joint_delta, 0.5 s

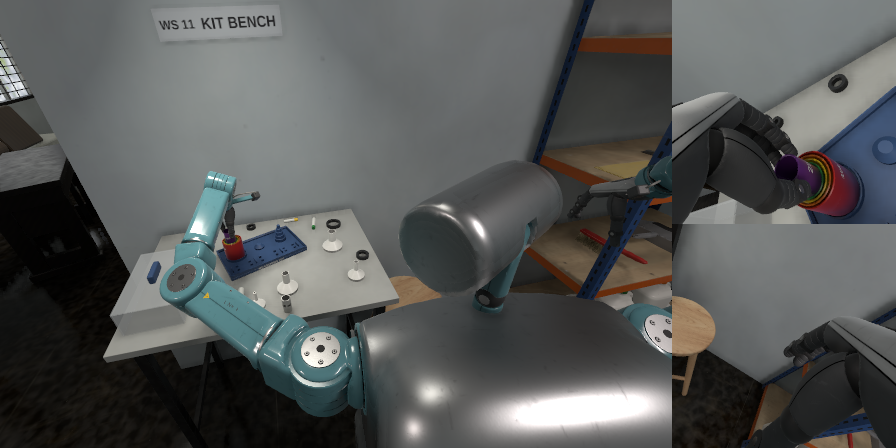R joints 134 89 -62 125 -81 103 -143, 415 -386 223, 0 0 -100, 100 0 0, 96, tips 15 -12 123, 21 106 124, 4 106 125. L joints 110 58 -69 66 58 -80 35, 685 524 110, 0 3 -100, -86 -51 -1, 24, tips 16 -26 125, 22 -65 125, 4 -66 126. Torso joints 107. Base. Camera -119 222 616, 84 -3 -53, -7 -100 -4

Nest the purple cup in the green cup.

L483502498508493513510485t500491498i500504499m500504499 B500500500
